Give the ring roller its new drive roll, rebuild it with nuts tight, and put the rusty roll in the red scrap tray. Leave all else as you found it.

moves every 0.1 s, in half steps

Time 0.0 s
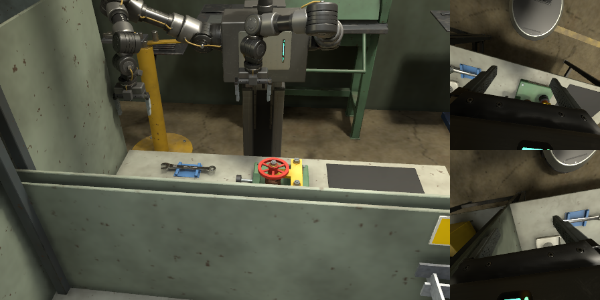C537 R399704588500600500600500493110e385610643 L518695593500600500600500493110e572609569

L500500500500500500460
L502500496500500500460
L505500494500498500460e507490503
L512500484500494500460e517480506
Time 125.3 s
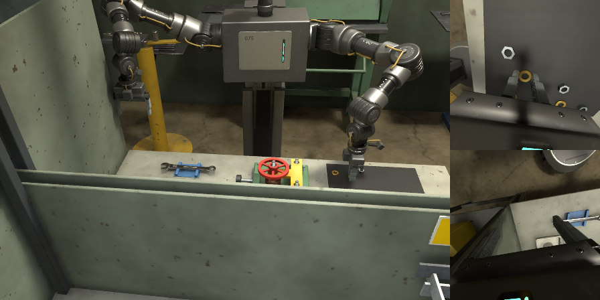C537 R399704589500600500600500493110e385610643 L610751537500600500486500401026e650649569

hold
hold
hold
hold
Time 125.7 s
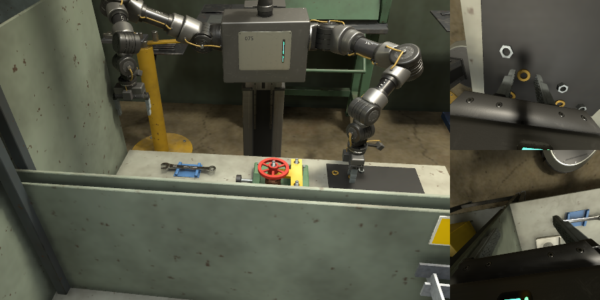C537 R399704588500600500600500493110e385610643 L609751536500600500486500401040e649649568

L500502504
L500494504500500500512
L499476502
L499454497
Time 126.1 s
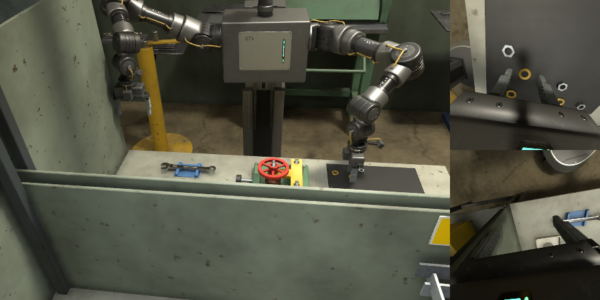C537 R399704588500600500600500493110e386610643 L609748536500600500486500401052e650648569

L494422499
L485396500
L469380495e487424505
L455380492e470420499
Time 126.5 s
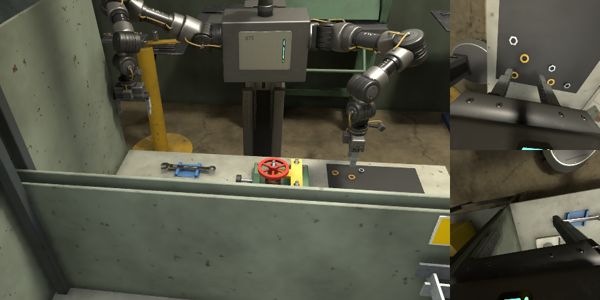C537 R399704588500600500600500493110e385610643 L605727536500600499486499401052e650637571

L432394486
L412416481e424436478
L392434472e400440469
L380448469e387454468
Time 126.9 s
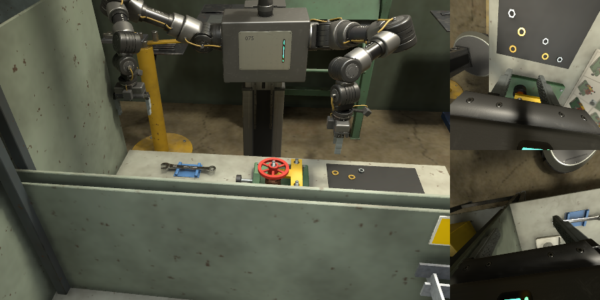C537 R399704588500600500600500493110e386610643 L586711531500600500486500401052e636622567

L374470472e384478466
L374486477e385496468
L373496479e382504474
L369500479e374508481
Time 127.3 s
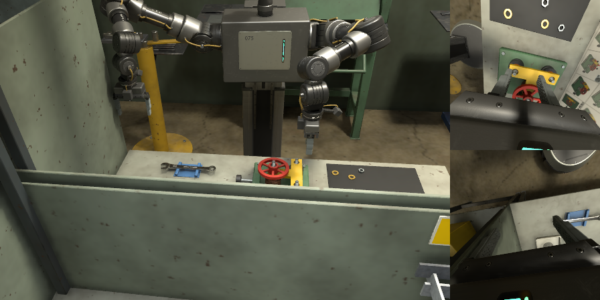C537 R399704588500600500600500493110e385610643 L560708526500600500486500401052e612620560

L364504479e365514488
L366510480e364522494
L394534482e389536497
L427558486
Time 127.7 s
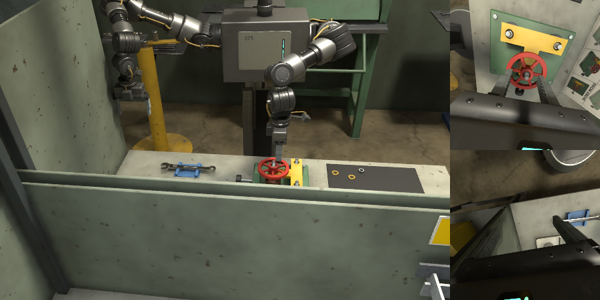C537 R398705588500600500600500493110e385610643 L535712522501600500486500401052e585624559

L465564490
L491556496
L503536499
L503522499
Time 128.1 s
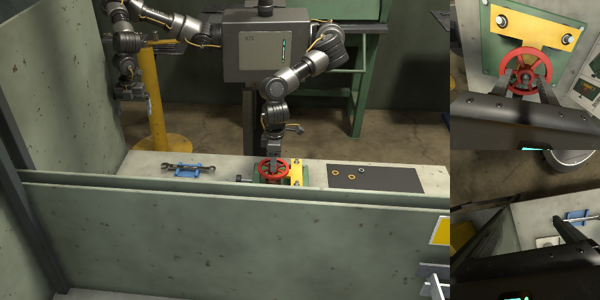C537 R399704588500600500600500493110e385610643 L533722522500600500486500401052e579633558

L500510500
L500510500500500500460
L502506501500500500460
L502502501500500500460
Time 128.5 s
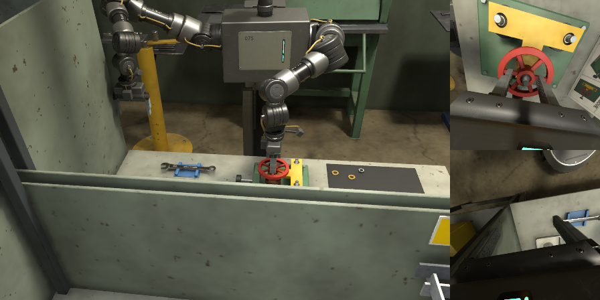C537 R399704588500600500600500493110e385610643 L533724522500600500486500401043e579634557

L502502501500500500460
L502502501500500500463
hold
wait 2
L502486501
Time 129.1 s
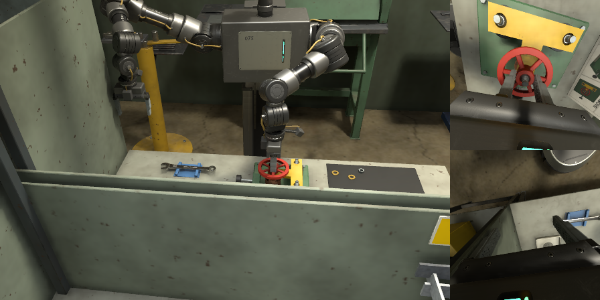C537 R399704588500600500600500493110e385610643 L533723521500600500486500401036e579634557

L500468500
L500448500
L499440502
L499440502
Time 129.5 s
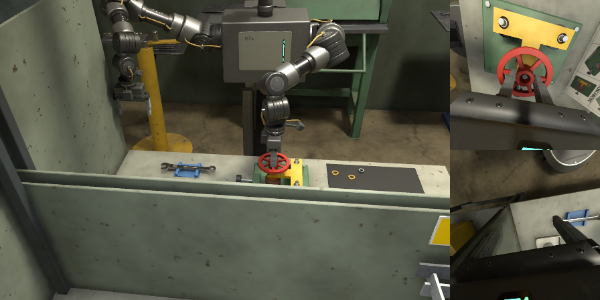C537 R399704588500600500600500493110e386610643 L533716521500600500486500401036e580629559

L503440499
L526440492
L556444484
L592462477e568468501
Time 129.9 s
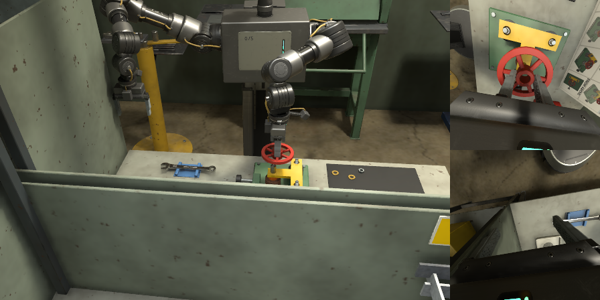C537 R399705588500600500600500493110e385610643 L537705520500600500486500401036e584622560

L616480468e582478498
L626492461e584488499
L622492460e574492501
L623496462e572498502
